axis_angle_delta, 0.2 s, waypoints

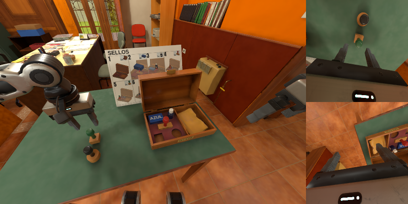R 314 -330 201, 20 4 -98, -18 98 0, 110. L 335 250 111, 0 0 -100, -30 95 0, 52. Base. Camera 123 2 426, 73 1 -68, 2 -100 0

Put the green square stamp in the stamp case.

right position: 0.0 0.0 0.0
left position: -0.1 0.1 -0.5; rotation: 0.71 0.00 0.70 0.1
base: 0.0 0.0 0.0
